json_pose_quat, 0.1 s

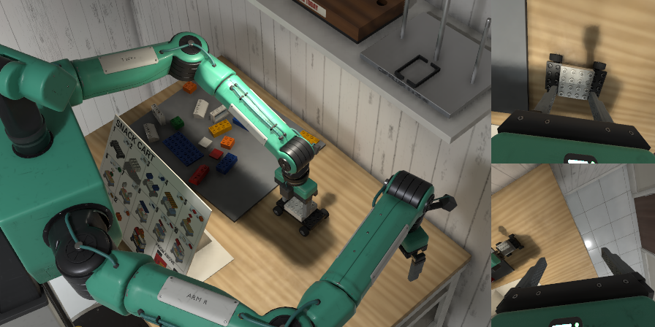R 655 -413 321, 0 0 -100, 0 -100 0, 110. L 609 -44 68, 0 0 -100, 33 -95 0, 64. Base. Camera 116 -1002 1580, 22 59 -78, 90 -42 -6
{"right": {"position": [0.655, -0.413, 0.321], "rotation": [0.000, -1.000, 0.000, 0.001], "gripper": 0.110}, "left": {"position": [0.609, -0.044, 0.068], "rotation": [0.000, -0.986, -0.165, -0.001], "gripper": 0.064}, "base": [0.000, 0.000, 0.000]}

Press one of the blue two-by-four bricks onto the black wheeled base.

{"right": {"rotation": [0.000, -1.000, 0.000, 0.002]}, "left": {"position": [0.604, -0.034, 0.087], "rotation": [0.001, -0.991, -0.136, 0.000]}}
